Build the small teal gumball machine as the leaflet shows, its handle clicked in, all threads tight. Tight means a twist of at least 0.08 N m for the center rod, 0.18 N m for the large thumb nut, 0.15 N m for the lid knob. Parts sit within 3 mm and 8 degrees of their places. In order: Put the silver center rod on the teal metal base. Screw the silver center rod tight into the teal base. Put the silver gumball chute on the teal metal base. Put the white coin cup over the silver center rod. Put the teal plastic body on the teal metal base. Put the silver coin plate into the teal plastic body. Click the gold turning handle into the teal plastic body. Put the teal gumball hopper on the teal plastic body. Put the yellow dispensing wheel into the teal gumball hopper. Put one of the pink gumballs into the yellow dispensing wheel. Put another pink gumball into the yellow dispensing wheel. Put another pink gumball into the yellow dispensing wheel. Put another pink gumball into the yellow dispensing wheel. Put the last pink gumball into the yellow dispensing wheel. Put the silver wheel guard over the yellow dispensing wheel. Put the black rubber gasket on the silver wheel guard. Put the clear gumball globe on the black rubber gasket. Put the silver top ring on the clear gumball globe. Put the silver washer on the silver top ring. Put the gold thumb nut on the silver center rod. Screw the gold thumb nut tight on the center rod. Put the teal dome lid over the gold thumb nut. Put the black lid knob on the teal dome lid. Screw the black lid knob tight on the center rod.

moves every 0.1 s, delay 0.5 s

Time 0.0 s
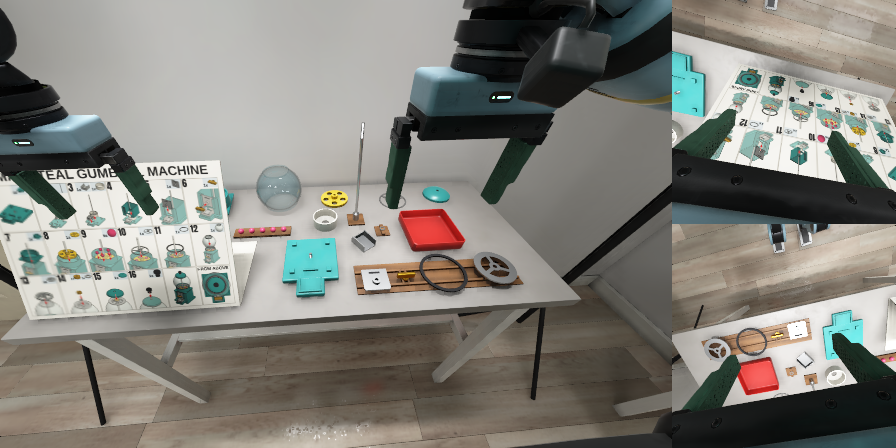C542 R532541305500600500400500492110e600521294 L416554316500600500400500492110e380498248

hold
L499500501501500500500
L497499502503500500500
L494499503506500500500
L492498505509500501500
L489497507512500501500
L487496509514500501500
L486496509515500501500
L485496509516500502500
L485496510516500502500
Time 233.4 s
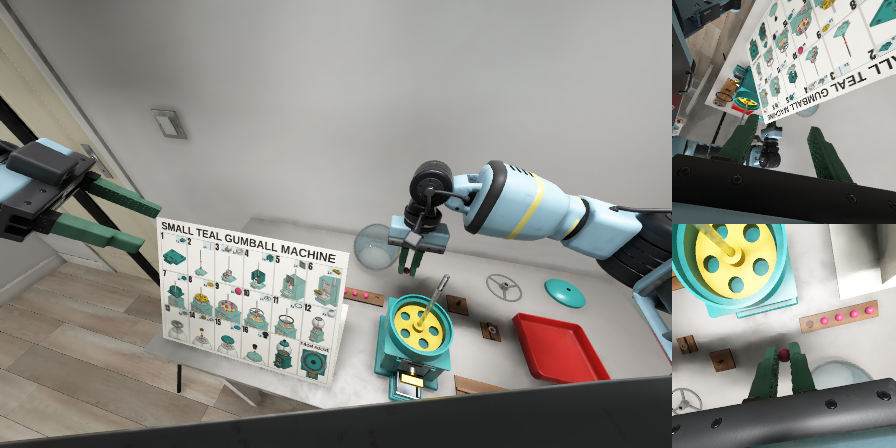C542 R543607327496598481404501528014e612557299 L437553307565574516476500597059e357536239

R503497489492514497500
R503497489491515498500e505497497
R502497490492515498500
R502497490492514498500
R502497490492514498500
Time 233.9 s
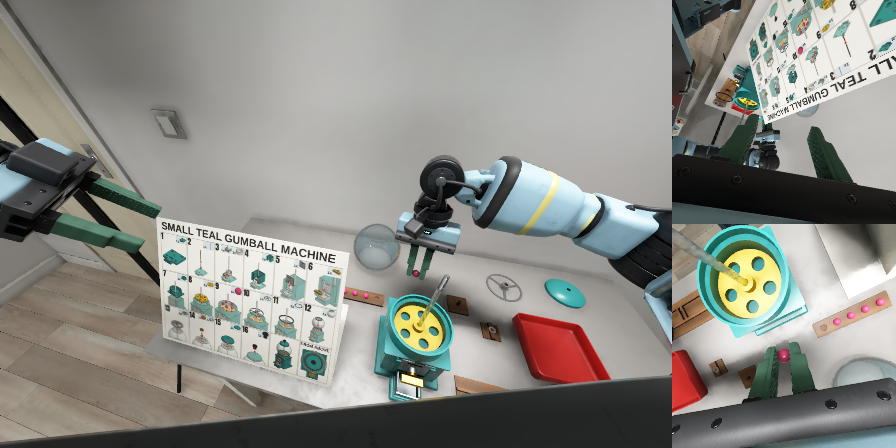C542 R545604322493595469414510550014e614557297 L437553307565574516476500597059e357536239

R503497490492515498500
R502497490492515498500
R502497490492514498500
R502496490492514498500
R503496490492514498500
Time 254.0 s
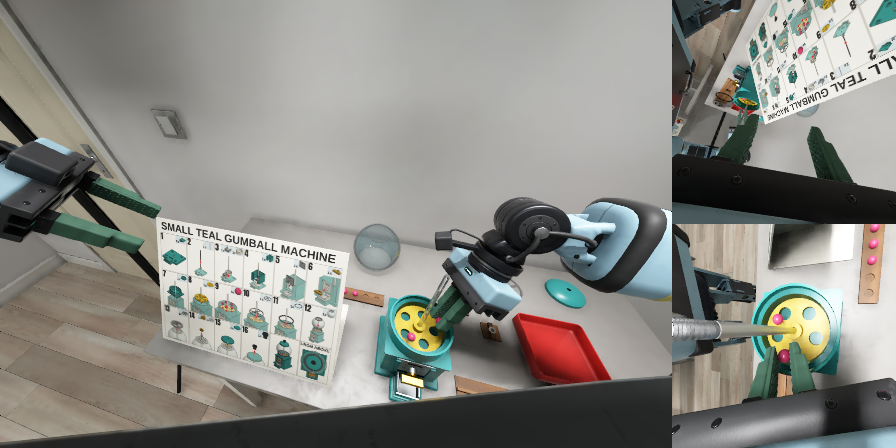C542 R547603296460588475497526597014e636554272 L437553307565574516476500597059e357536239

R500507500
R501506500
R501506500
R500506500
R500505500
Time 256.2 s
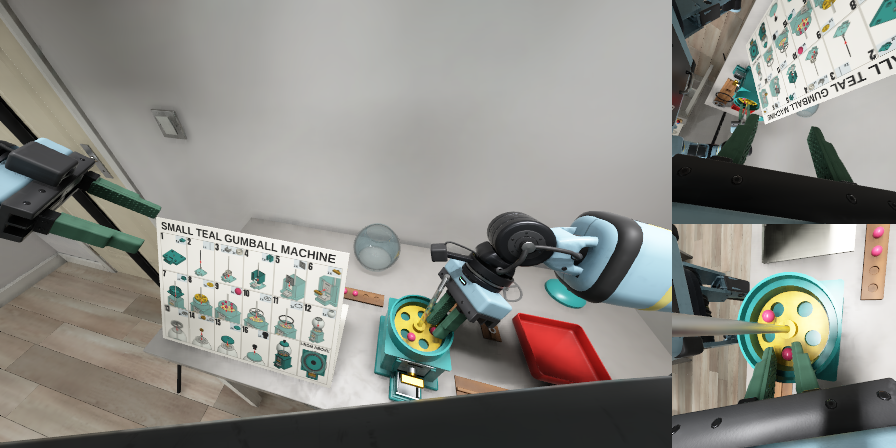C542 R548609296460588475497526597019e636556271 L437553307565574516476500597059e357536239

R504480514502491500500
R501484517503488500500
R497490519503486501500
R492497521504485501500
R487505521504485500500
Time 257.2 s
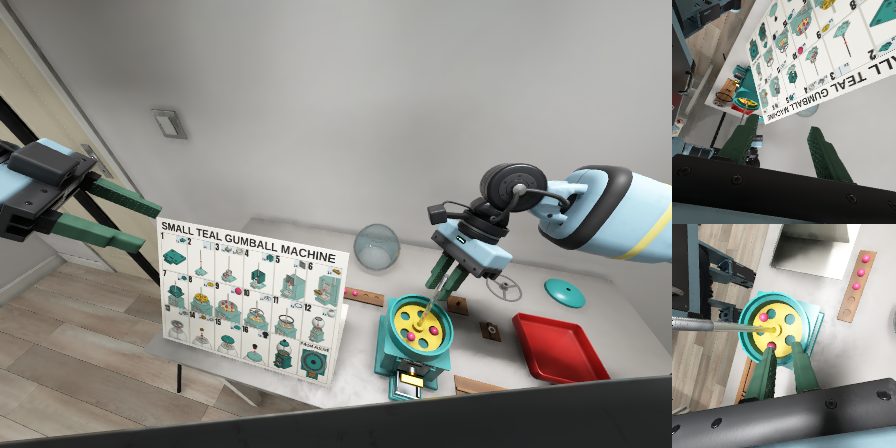C542 R545597311468590471465517592019e628553283 L437553307565574516476500597059e357536239

R478517520504484501500
R478517521505484501500
R479517521505484500500
R479517520505484500500
R480517518505484501500
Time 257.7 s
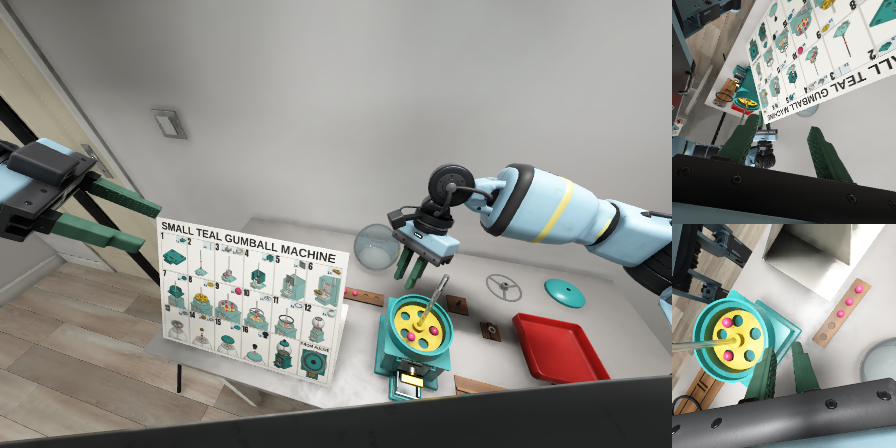C542 R534606320477592469440512580019e613557298 L437553307565574516476500597059e357536239

R482520514504484501500
R484523510504484500500
R487526505505484500500
R489528501505485501500
R491529498504487501500
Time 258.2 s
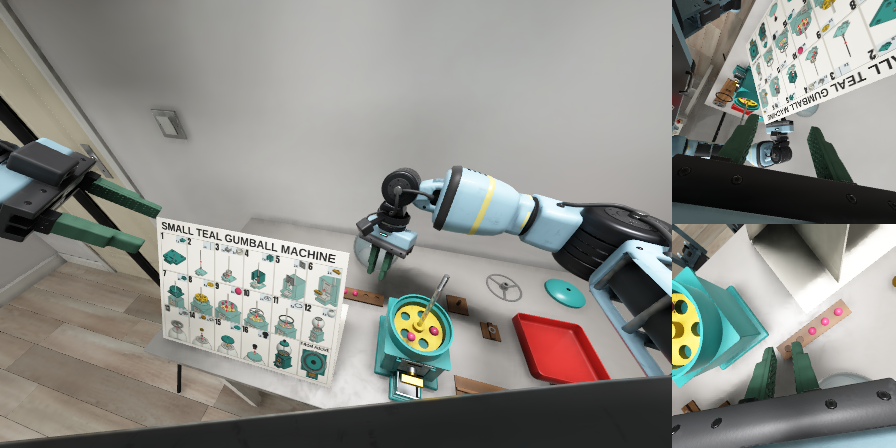C542 R523615331485594471419505558019e597561307 L437553307565574516476500597059e358536239

R493526497503489500500
R495521497502491500500
R497516499502495500500
R499510500501498500500
R500505499
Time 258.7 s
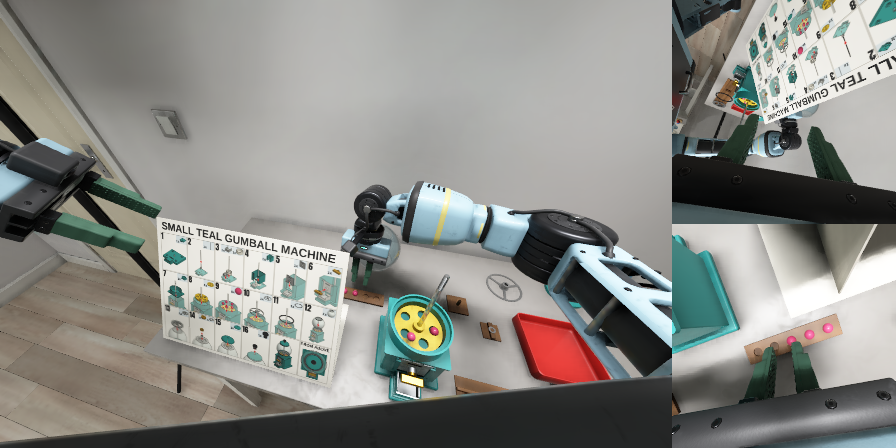C542 R516629334492596475405501533019e586567309 L437553307565574516476500597059e358536239

R500502500
hold
hold
hold
R501501500
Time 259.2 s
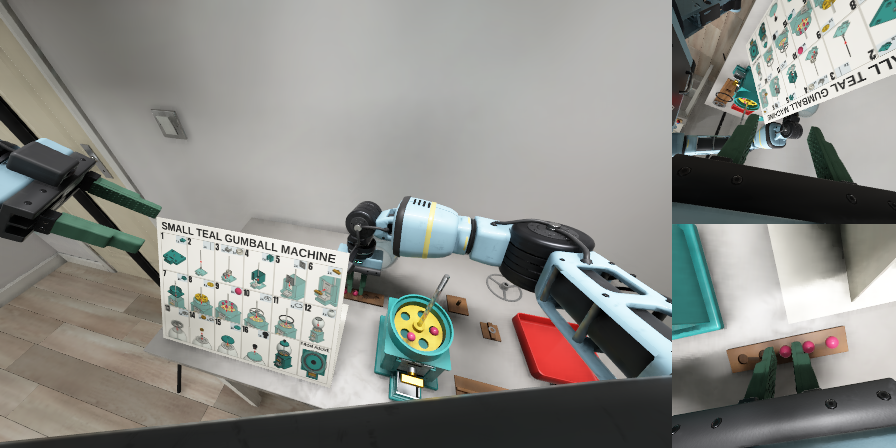C542 R514637333495597476403500524019e583570309 L437553307565574516476500597059e357536239

hold
R500503500
R500504500
R500506499
R500506500
R500506500
R500505500
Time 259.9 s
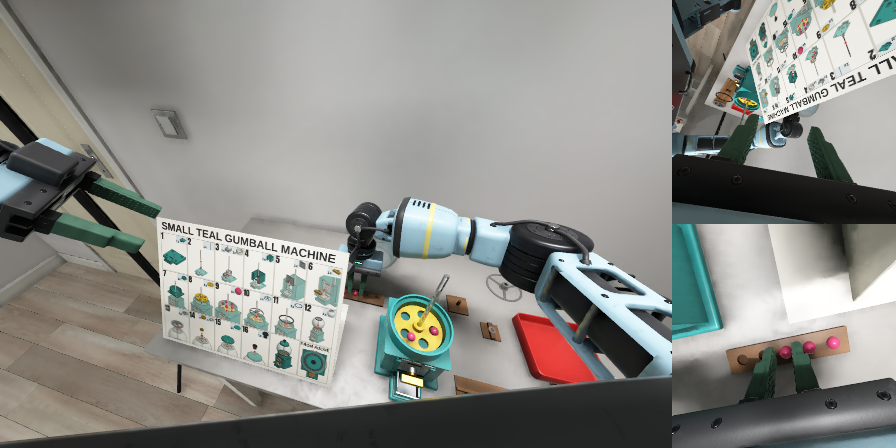C542 R514638333494597476403500524019e583571309 L437553307565574516476500597059e357536239

R500504500
R500503500
hold
R500501500500500500490
hold
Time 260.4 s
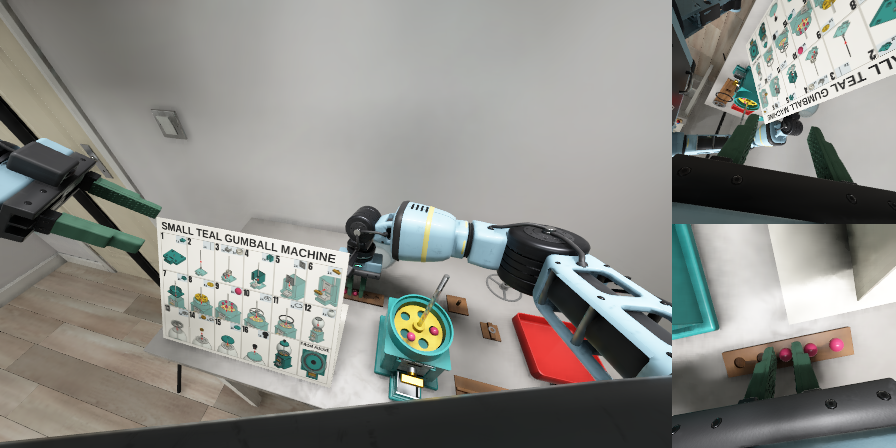C542 R514641333495597476403500524019e583572308 L437553307565574516476500597059e357536239

hold
hold
R501501500500500500495
hold
hold
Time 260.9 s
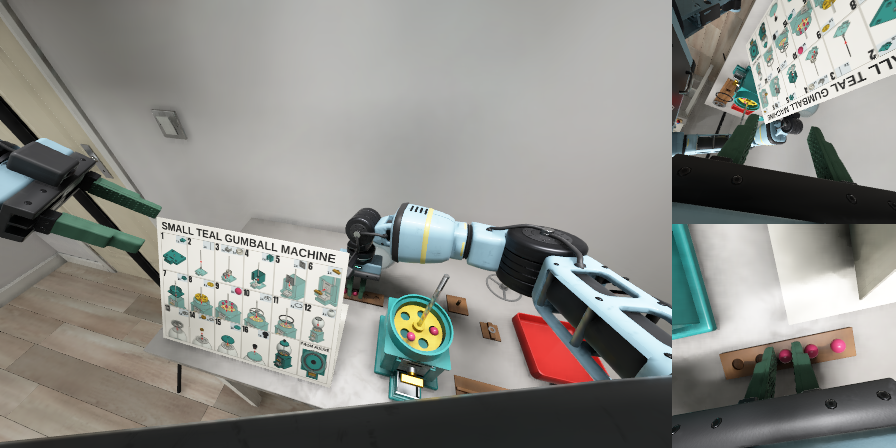C542 R514641333494597476403500524015e583573308 L437553307565574516476500597059e358536239

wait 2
R500499500
R500496500
R500492500
R501489500
R501485500500502500500
R502482501499504499500
R504480501498507498500
R506479501497509497500
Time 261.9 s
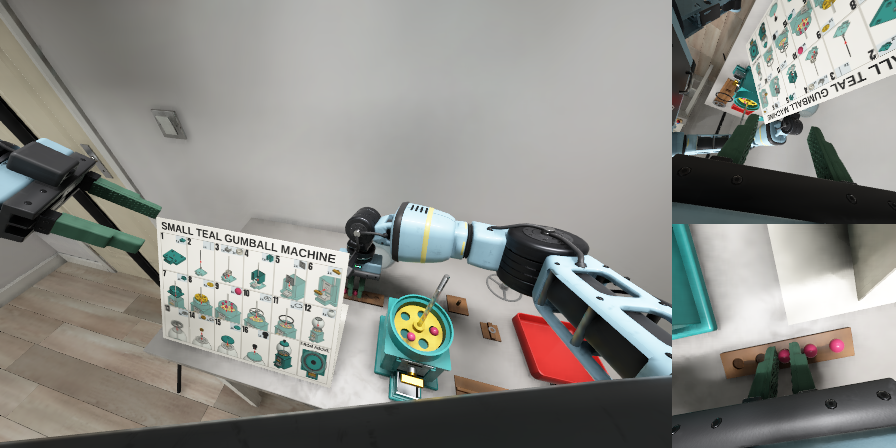C542 R514640333494597476403500524014e583572308 L437553307565574516476500597059e357536239

R508476502496512497500
R509475501496515497500
R511476499496514496500
R512477496496513496500e512486499
R514479492497511497500
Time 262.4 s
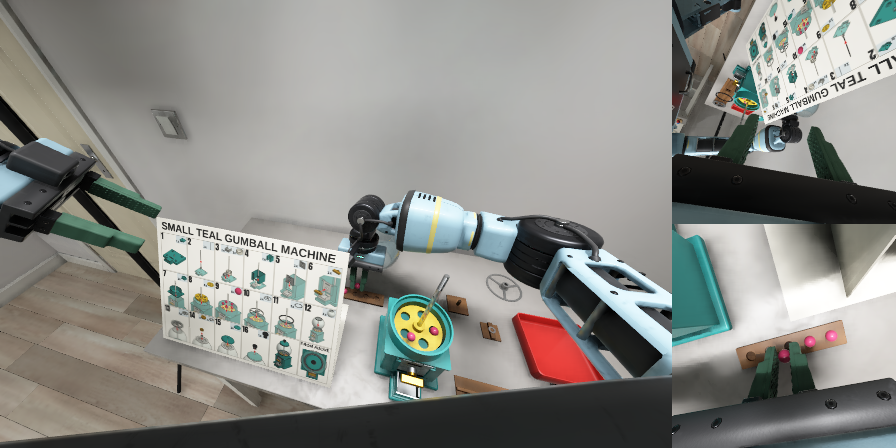C542 R516630333495597475406503533014e585567309 L437553307565574516476500597059e358536239

R517481488498508498500
R520482484498506499500
R521483482498504499500
R521484481498503499500
R521483481498503499500
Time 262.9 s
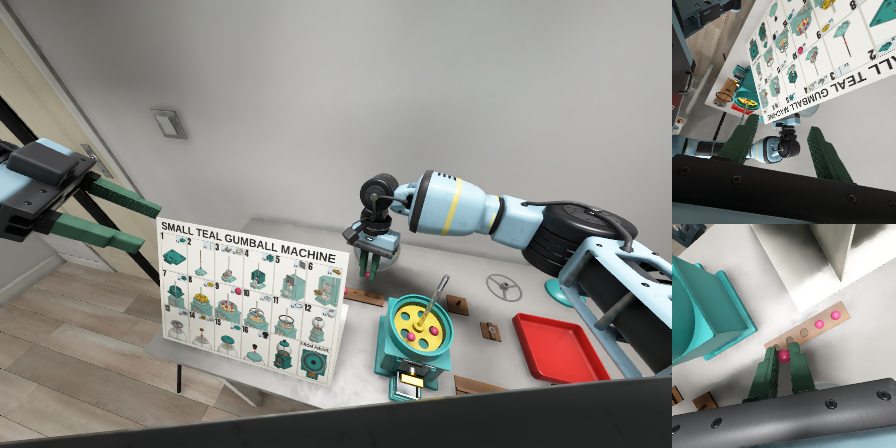C542 R522617332493595470417512555014e592560308 L437553307565574516476500597059e358536239

R521483481499504499500
R521484481499504499500
R519487480498503499500
R515491480498502499500
R512495480499502499500
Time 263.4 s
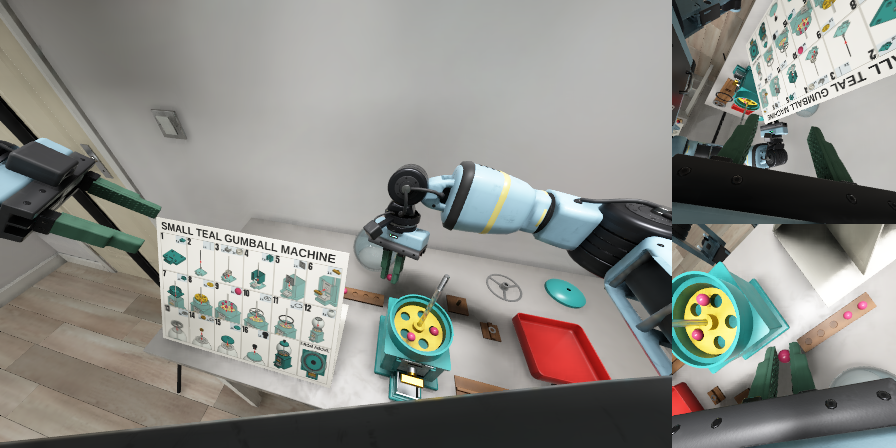C542 R534607322492594468423515562014e605556303 L437553307565574516476500597059e357536239

R508499480
R505503482
R503505485
R502504489
R501502493
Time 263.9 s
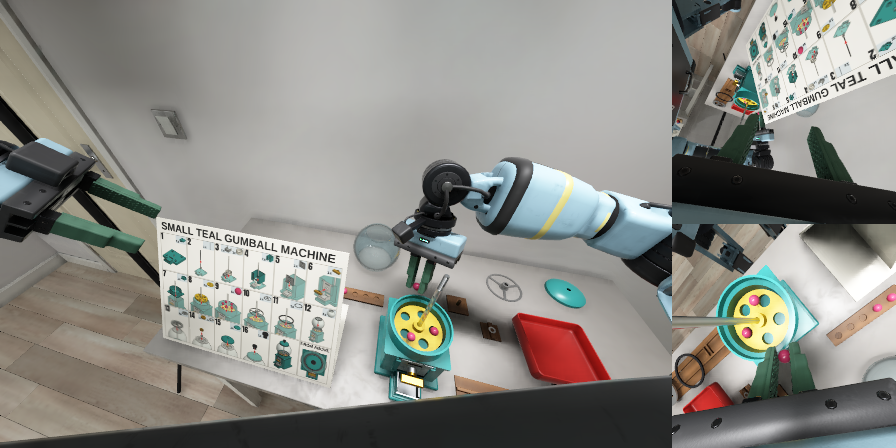C542 R543601311492594467427517566014e616554295 L437553307565574516476500597059e357536239

hold
R500500499
hold
hold
R500501500
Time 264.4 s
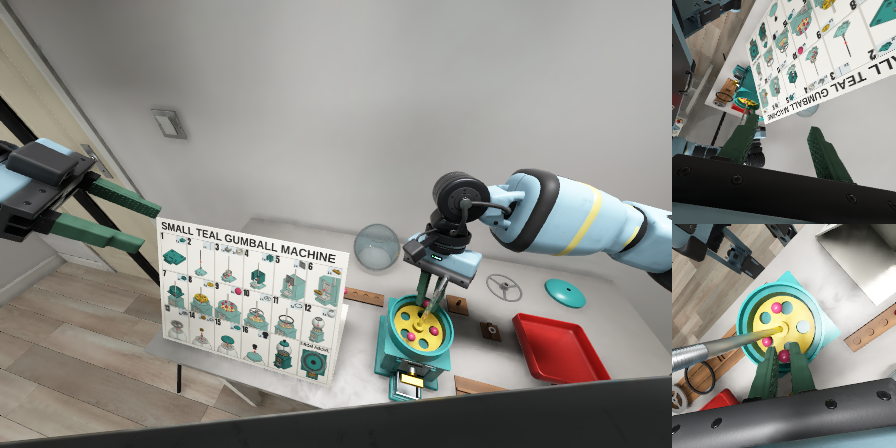C542 R545603304492594467427517566014e620555292 L437553307565574516476500597059e357536239

R500502501e501497500
R500504501
R500505500
R500506500
R500507500
R500507501
R500507501
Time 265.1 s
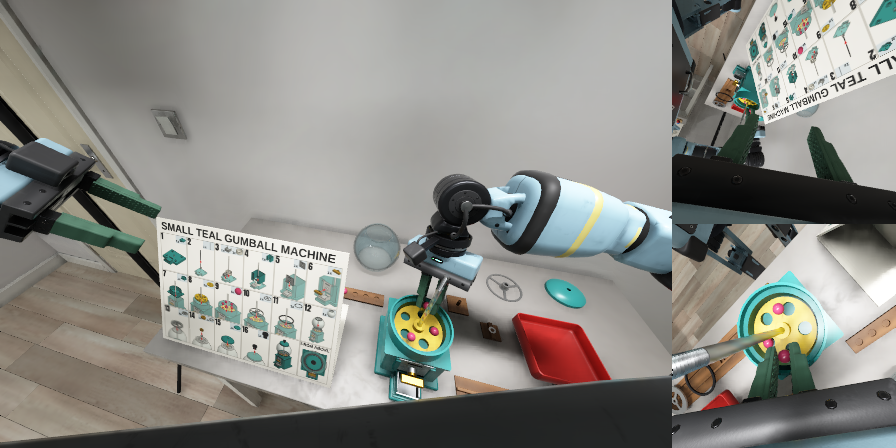C542 R545604304492594467427517566014e620554292 L437553307565574516476500597059e358536239

R500507500
R500506500
R500505500
R500504500
R500503500
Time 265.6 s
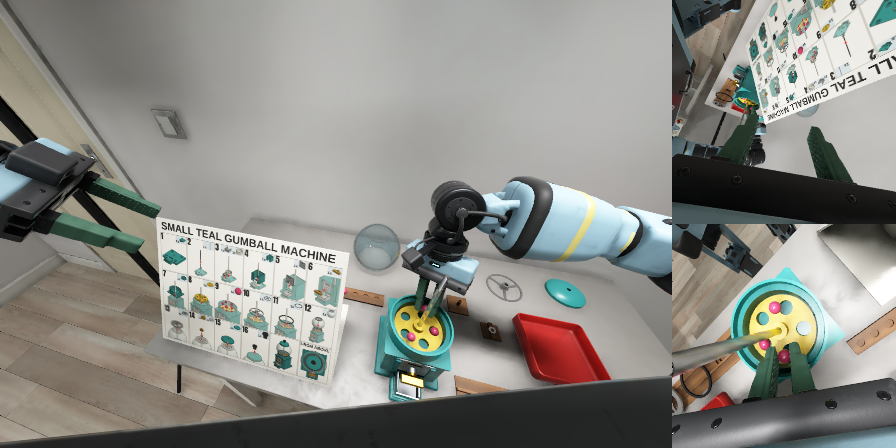C542 R545607304492594466427518566014e620556292 L437553307565574516476500597059e357536239

R500502500
hold
R500500500500500500514
R500500500500500500505
hold
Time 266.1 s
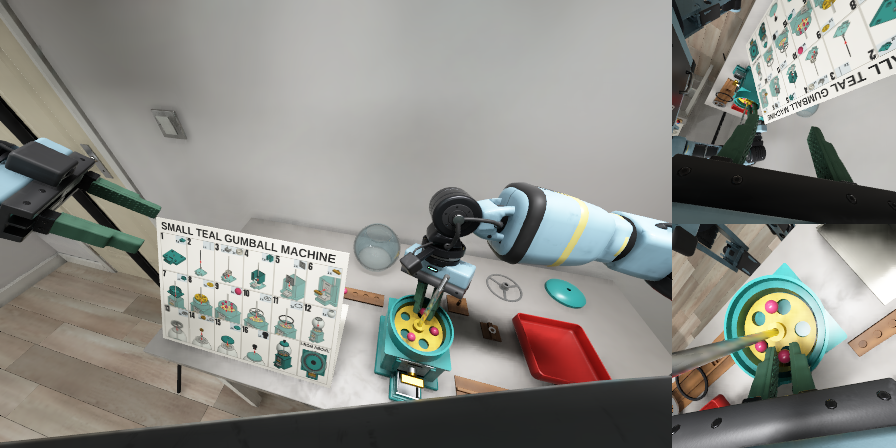C542 R545610304492594466427518566014e620557292 L437553307565574516476500597059e357536239

hold
hold
hold
R500498500
R500496500
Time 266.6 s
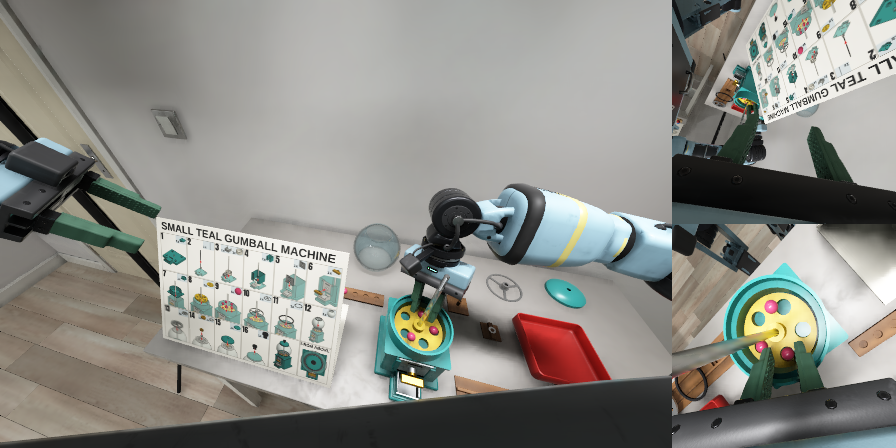C542 R545610304492594466427517566020e620557292 L437553307565574516476500597059e357536239

R500492500
R500489501
R499485503501499501500
R498483506501497501500
R496483511501495501500
R494486516501494502500
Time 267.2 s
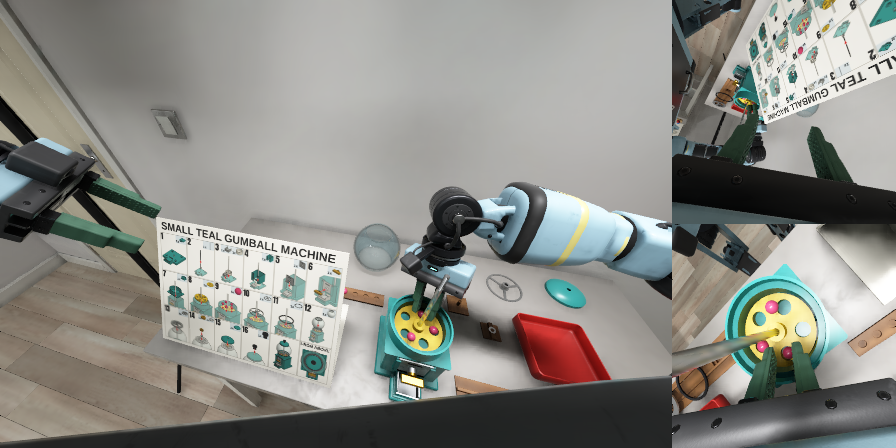C542 R545608304492594466427518566019e620556292 L437553307565574516476500597059e357536239

R490493520501493502500
R486500523501493502500
R481509524501494502500
R479516524501495501500e476504516
R478519525502496501500
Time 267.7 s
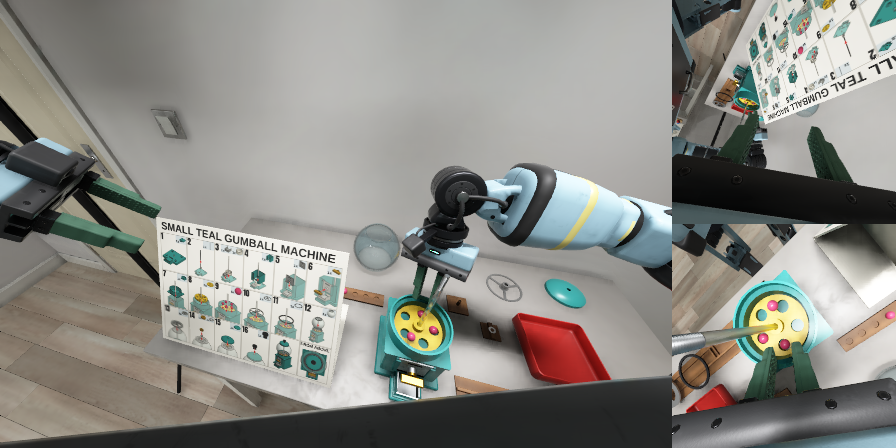C542 R543600308492594468422515561019e618553295 L437553307565574516476500597059e357536239

R477520525502496501500
R477521524501496501500
R477521524501496501500
R477521524502495502500
R477521522502495502500
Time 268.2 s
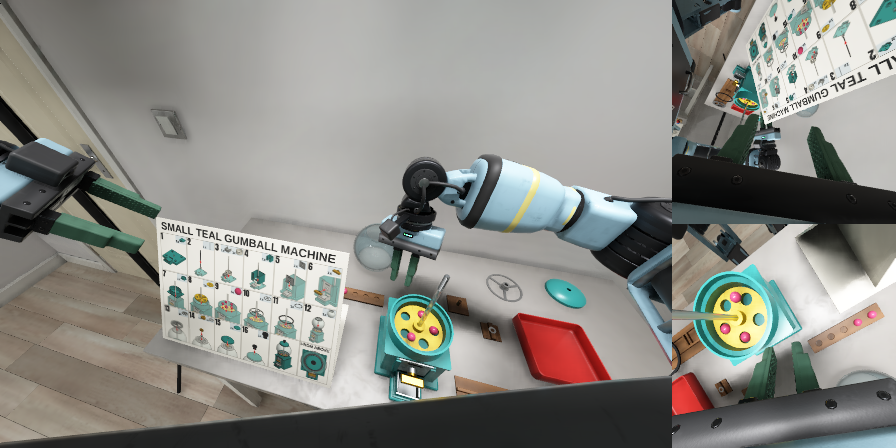C542 R533605322493595469416511553019e605555303 L437553307565574516476500597059e358536239

R478522517502494502500
R479522511502493502500
R480524503502492503500
R482525496503490503500
R484525494503490503500
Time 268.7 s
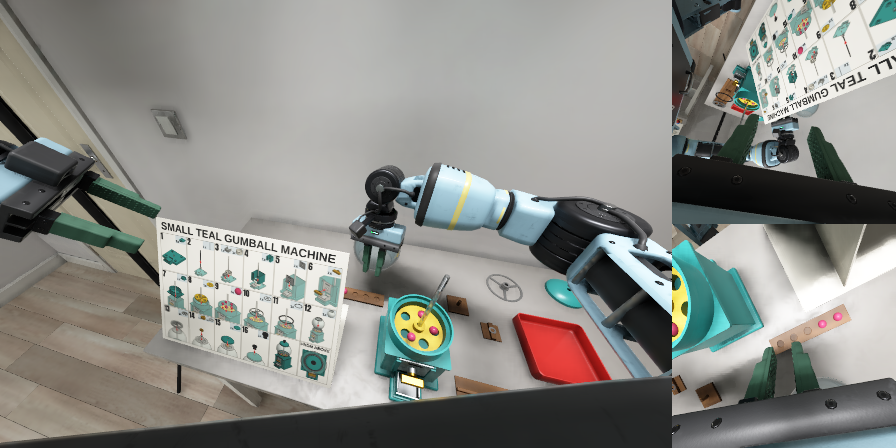C542 R520617335493595469411508545019e589561309 L437553307565574516476500597059e358536239

R487523493502492502500
R490519495501494502500
R494514497501496501500
R497509499501498501500
R499505499
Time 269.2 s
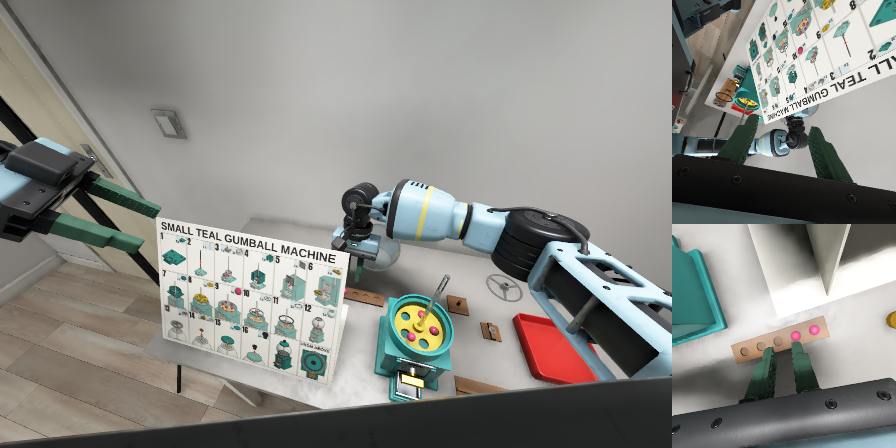C542 R509631336494596472404502529019e578567311 L437553307565574516476500597059e357536239

hold
R501501500
hold
R500500500
hold
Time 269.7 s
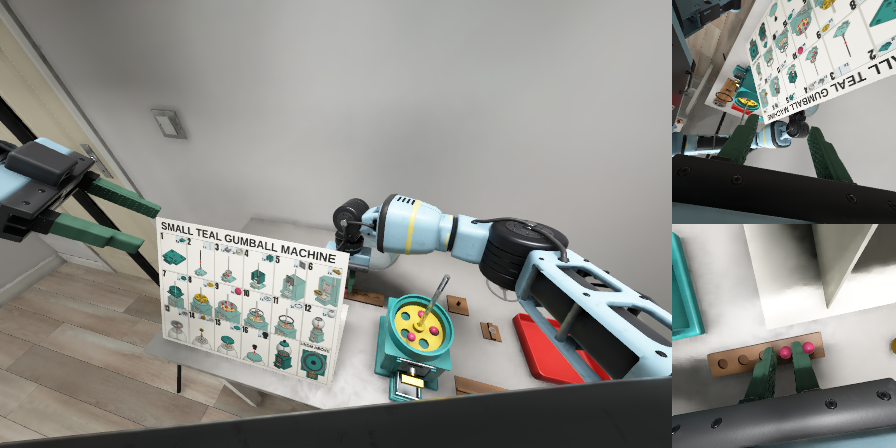C542 R507637334493596473403500523019e576571310 L437553307565574516476500597059e357536239

R500500500
R500502500
R500504501
R500505501
R500505500
R500506500
R500506500
